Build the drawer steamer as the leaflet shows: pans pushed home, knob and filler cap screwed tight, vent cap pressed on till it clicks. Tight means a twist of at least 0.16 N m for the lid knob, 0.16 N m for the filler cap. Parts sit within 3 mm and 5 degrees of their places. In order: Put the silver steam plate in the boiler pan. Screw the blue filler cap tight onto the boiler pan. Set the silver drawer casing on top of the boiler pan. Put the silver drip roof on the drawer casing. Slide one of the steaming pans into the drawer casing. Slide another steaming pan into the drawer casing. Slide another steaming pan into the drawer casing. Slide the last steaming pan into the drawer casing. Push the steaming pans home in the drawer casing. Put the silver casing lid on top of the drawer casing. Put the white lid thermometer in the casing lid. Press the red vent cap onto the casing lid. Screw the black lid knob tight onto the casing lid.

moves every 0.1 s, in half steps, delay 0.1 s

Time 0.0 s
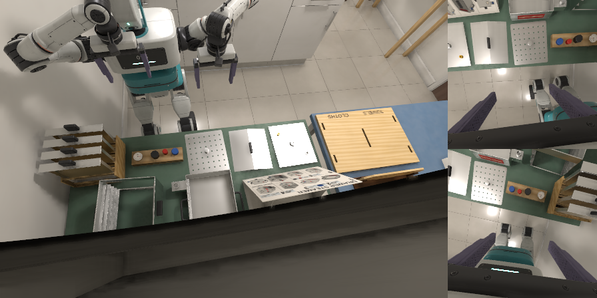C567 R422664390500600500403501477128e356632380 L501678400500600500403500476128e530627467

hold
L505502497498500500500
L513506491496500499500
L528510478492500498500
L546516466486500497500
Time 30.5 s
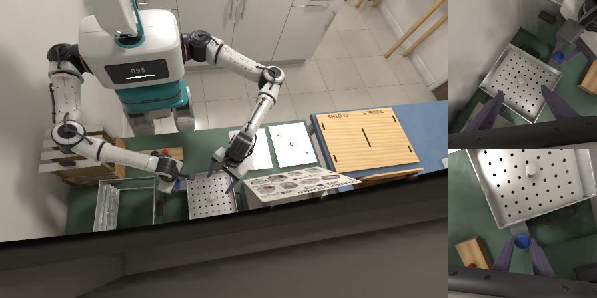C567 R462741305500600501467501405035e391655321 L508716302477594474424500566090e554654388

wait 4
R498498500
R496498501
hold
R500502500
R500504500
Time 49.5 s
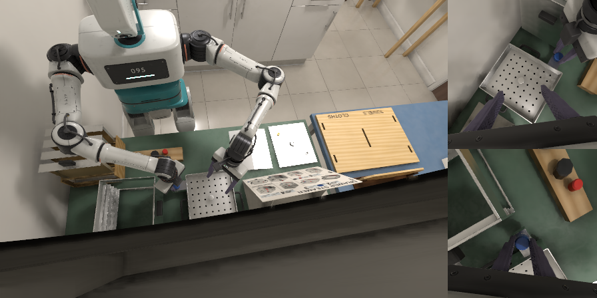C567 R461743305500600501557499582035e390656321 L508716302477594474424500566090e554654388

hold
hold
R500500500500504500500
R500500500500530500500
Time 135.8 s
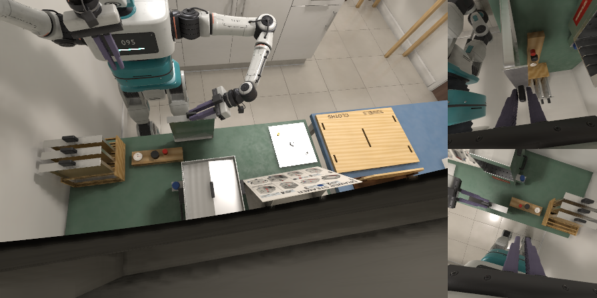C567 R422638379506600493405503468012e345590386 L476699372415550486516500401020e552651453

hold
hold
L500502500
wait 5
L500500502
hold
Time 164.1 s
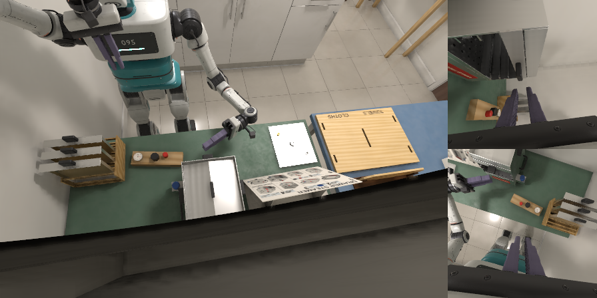C567 R422638379506600493405503468012e345590386 L486707340422508437502401485020e504724444

L431478502531500506500
L431478498533500506505
L433476498533502506500
L435474500533502506500
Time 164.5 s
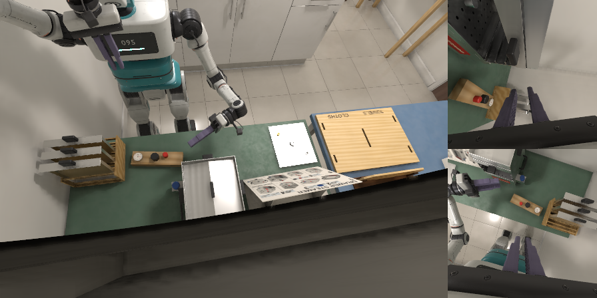C567 R422638379506600493405503468012e345590386 L473703340422519441506407463025e505723444

L435476502533500506500e501496474
L432478504531500506500
L430478503533500506503
L432478504533500506500
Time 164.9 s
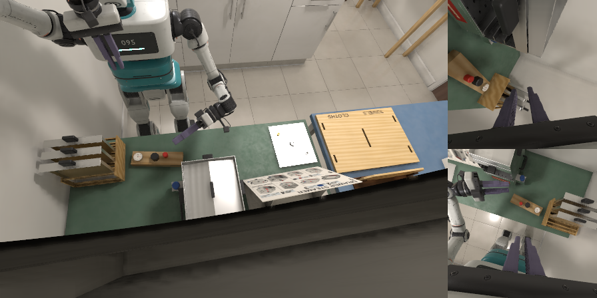C567 R422638379506600493405503468012e345590386 L458698340421530447509420441028e505722437

L434476504533500506497
L432476504533500506500
L432478504533500506500
L432478504531500506500
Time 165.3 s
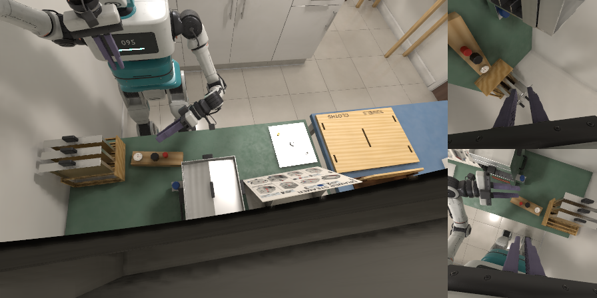C567 R422638379506600493405503468012e345590386 L441692341419541457513441420025e504718425

L432478504531500506500
L434478506533500506500e466482443
L434476504533500506500
L433476502531500506505
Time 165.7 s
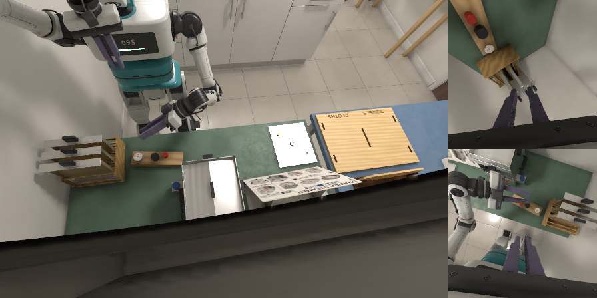C567 R422638379506600493405503468012e345590386 L427687342418546467514461409025e497714411

L431480501530500505500
L427486501526500505500
L419496499520500504500
L413502496516498503497
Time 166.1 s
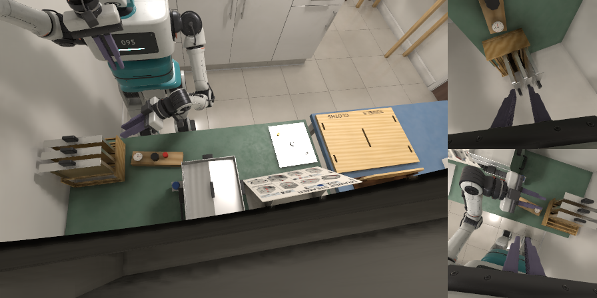C567 R422638379506600493405503468012e345590386 L408685342416550477515482403030e487709402

L410506490514498503500
L409504485512500502500
L409504485512500502507
L409502487511498504500
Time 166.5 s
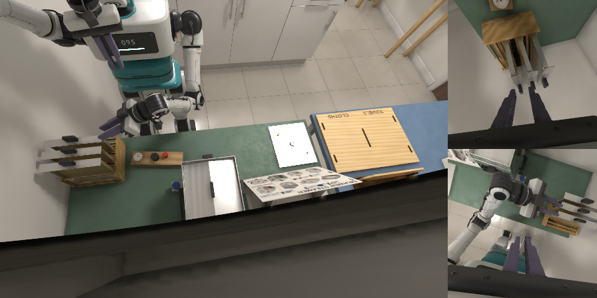C567 R422638379506600493405503468012e345590386 L390686340416551482516491402027e474706397

L417504489511498504500
L429504489510500502500
L450502493506500501500
L472502497
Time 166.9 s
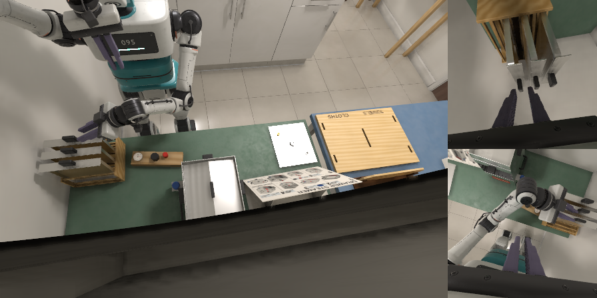C567 R421638379506600493405503468012e345590386 L373687338415551486516499401027e464702394

L488500498502498502500
hold
L500500500500500500500
L500500500
hold
L496504499
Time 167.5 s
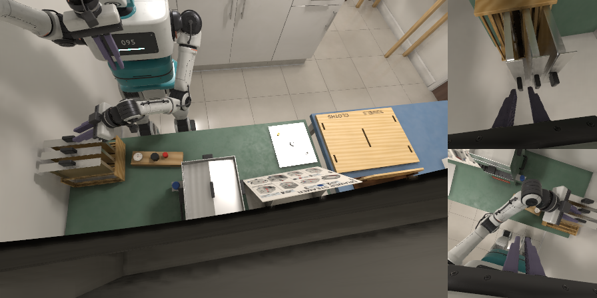C567 R422638379506600493405503468012e345590386 L373687338415550486516500401027e463702394

L492508501
L486514501e506502499
L480518500e513498494
L476522498
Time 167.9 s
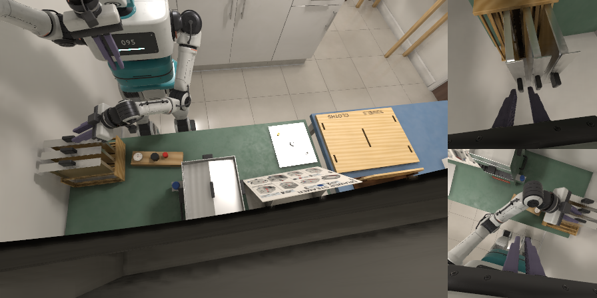C567 R422638379506600493405503468012e345591386 L370689338415550486516500401027e464702394

L472524497
L472522499
L478520500e500498498
L484514501e511494494
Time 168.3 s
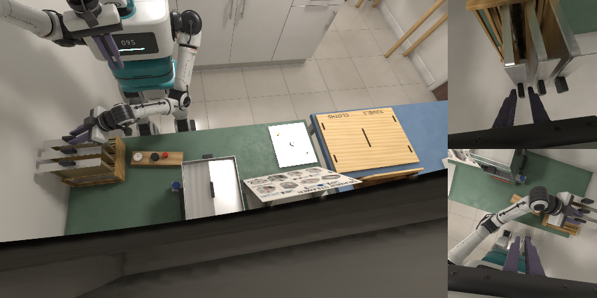C567 R421638379506600493405503468012e345590386 L363695337415550486516500401027e463702394

L492508501
hold
hold
L500500502
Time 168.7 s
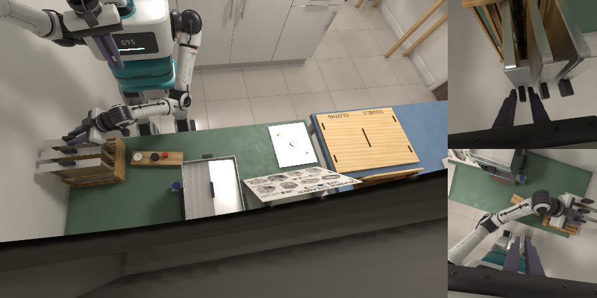C567 R422638379506600493405503468012e345590386 L362696338415550486516500401027e463702394

hold
L500500500500500500472
hold
hold
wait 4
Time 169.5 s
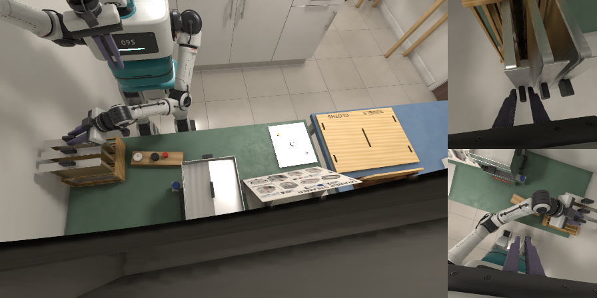C567 R422638379506600493405503468012e345590386 L362696338415550486516500401027e463702394

hold
hold
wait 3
L500488500
L498470502
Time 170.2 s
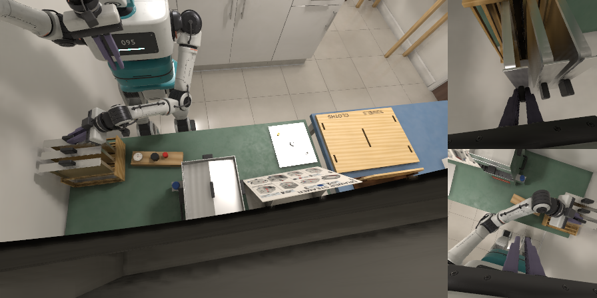C567 R422638379506600493405503468012e345590386 L362695338415551486516500401013e463701394

L495438503e505466472
L497416504e516446458
L498408502
L496412497
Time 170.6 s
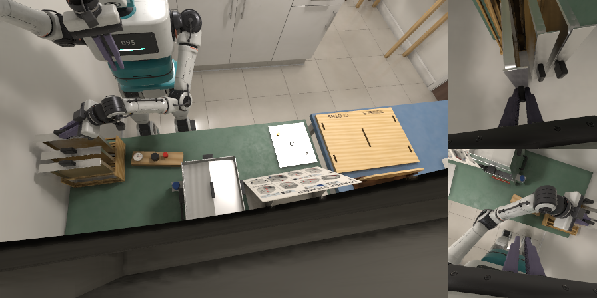C567 R422638379506600493405503468012e345590386 L362679338415551486516500401013e464691386

L496426497
L502444500
L514466503
L522480504
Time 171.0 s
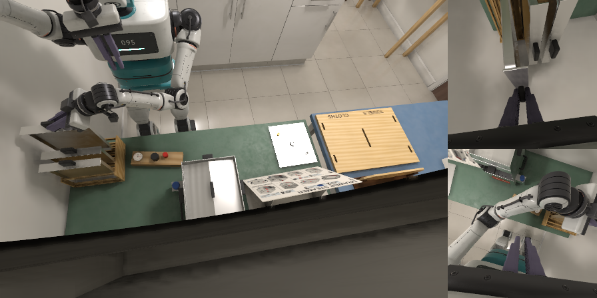C567 R422638379506600493405503468012e345590386 L362667338415551486516500401013e463684383

L524492502
L524500502
L534502504
L548498507e536512501
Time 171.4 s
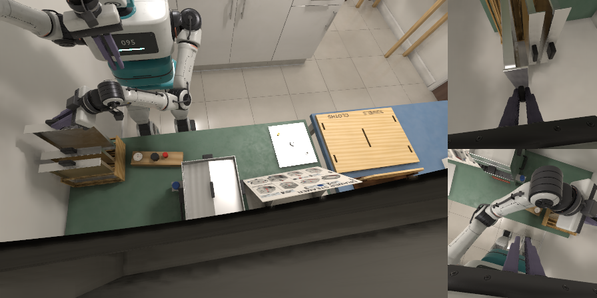C567 R421638379506600493405503468012e345590386 L369666339415550486516500401013e466686383

L563496512
L573496513
L577496514
L577498512
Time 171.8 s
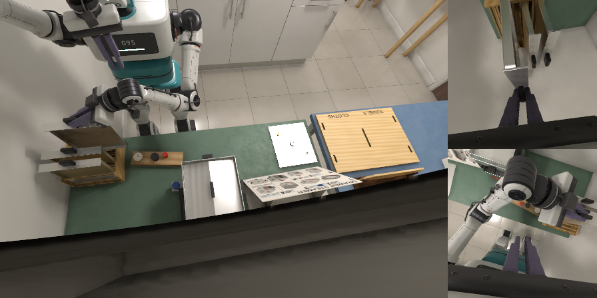C567 R422638379506600493405503468012e345591386 L386665342415550486517500401013e477689385

L579500511
L581502511
L583504515496502499500
L584506519494502499500
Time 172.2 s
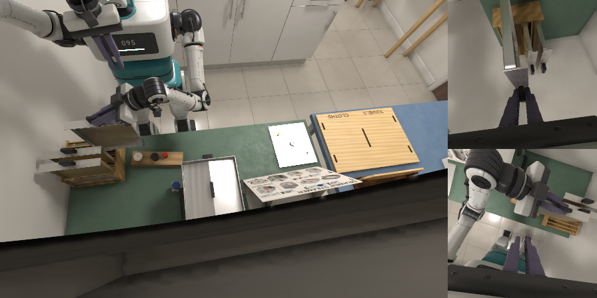C567 R422638379506600493405503468012e345591386 L402666344415551485516498401013e488693388

L582506521494500501500
L577506522492500501500
L569508523488502498500
L564516526484502497500
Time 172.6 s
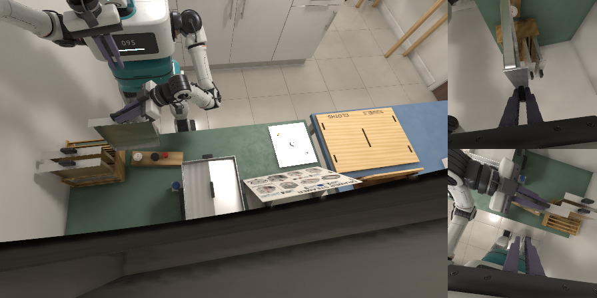C567 R422638379506600493405503468012e345591386 L419668349415550482516491402013e500698395

L557528531478500496500
L552536536474500495500
L552536538472502495500
L552534538472502495500
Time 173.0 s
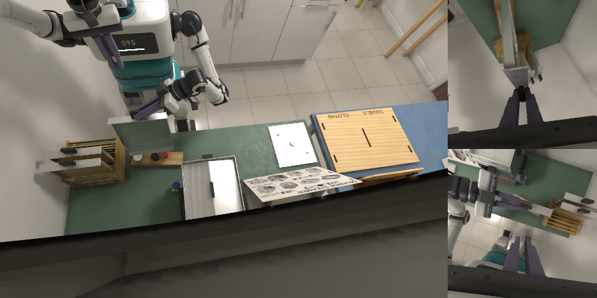C567 R422638379506600493405503468012e345591386 L432675356417548472516472405013e509707409

L550536538472502495500
L548538539472502495500
L550538540472500495500e509538605
L554538536472500495500
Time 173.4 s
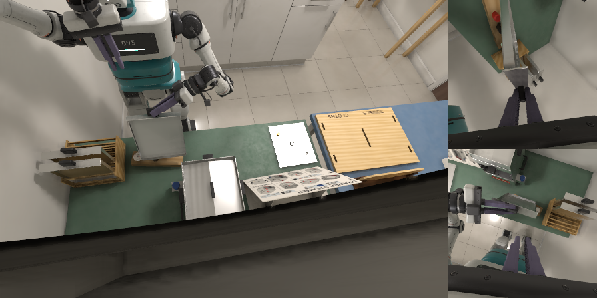C567 R422638379506600493405503468012e345591386 L443684365419543461514451414013e514716432

L552540536472502495500
L548538537472502495500
L546536535472500495500
L543534532472500495500e454516595
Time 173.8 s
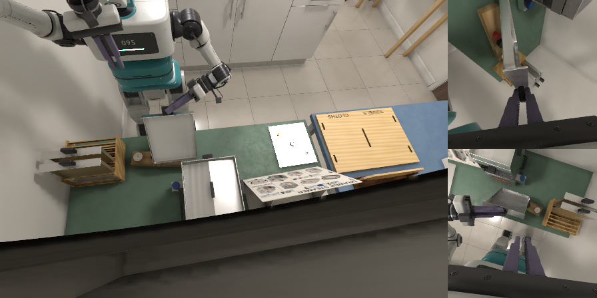C567 R422638379506600493405503468012e345591386 L455692373420537453512433427013e510721458

L540532528472502495500
L535530521472502497500
L534530514472500497500
L534530512470500495500
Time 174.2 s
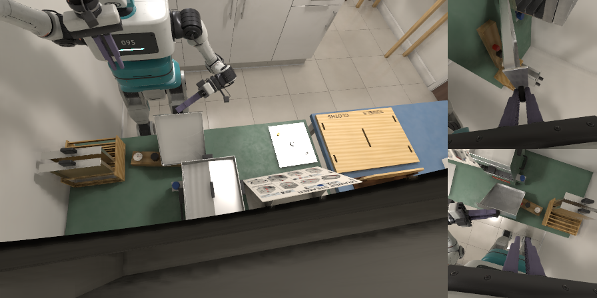C567 R422638379506600493405503468012e345591386 L463699378421528446510418443014e498723474

L536528515470500495500
L536528517470500495500
L536528517470500495500
L534528514470500495500
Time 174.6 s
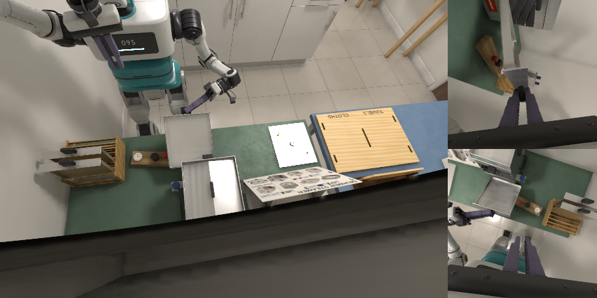C567 R422638379506600493405503468012e345591386 L473707382422517440507406466014e489723481

L536528515471500493500
L536526515471500493500
L536524517470502495500
L534522516470500495500
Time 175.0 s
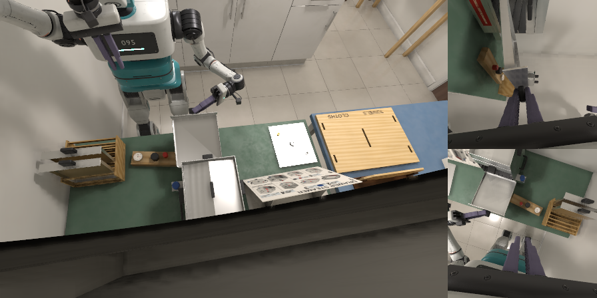C567 R422638379506600493405503468012e345591386 L480713385422508438503401484014e485723482

L530520514474500495500
L523516510478500496500
L515512507484500497500
L507506505490500498500
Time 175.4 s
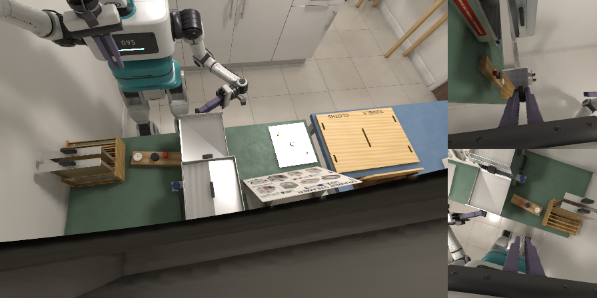C567 R422638379506600493405503468012e345591386 L485717388422500437501400499014e484724481

L504502503
L500500500496500499500
hold
hold
hold
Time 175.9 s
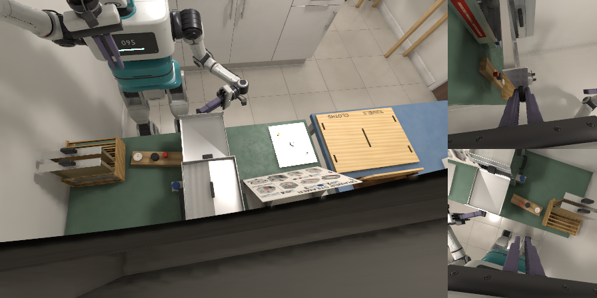C567 R422638379506600493405503468012e345591386 L486717388422499437500400501014e484724481

hold
L500496502
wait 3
L500498498
L501498492e498504487
L502498488
